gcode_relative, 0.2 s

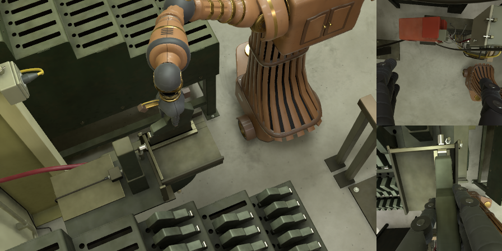R 376 -683 1295, 2 -2 -100, -100 -1 -2, 21, tips 0 -9 154, 23 29 158, 0 29 158, -23 29 158. L 361 683 1294, 17 1 -98, 0 -100 -1, 126, tips 0 76 145, 23 -74 147, 0 -74 147, -23 -74 147. Camera 1061 -843 2698, -41 12 -90, 38 92 -5

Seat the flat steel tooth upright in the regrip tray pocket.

T1 G91 G1 X0.4 Y-0.1 Z-3.0 A0.0 B0.0 C0.0 S5.7
